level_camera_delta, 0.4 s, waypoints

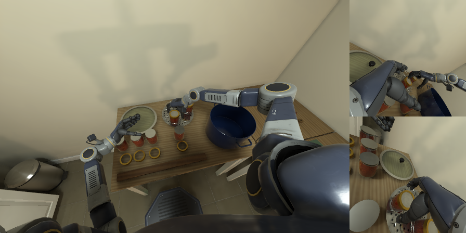R 5 600 491, -1 100 1, -89 -1 47, 87, tips 15 -4 124, 23 98 125, 6 98 125, -10 40 66, -21 39 59. L -190 507 338, 96 7 26, 26 0 -96, 96, tips 15 12 123, 21 -105 124, 4 -106 125, -13 -107 121, -28 -103 103. Base. Camera 743, 0 79 61, 100 0 0

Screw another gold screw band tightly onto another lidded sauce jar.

R508499467499554500501i500500500m500500500r500500500l500500500 L500500501t500500500i500500500m500500499r500500500l500498499 B500500500
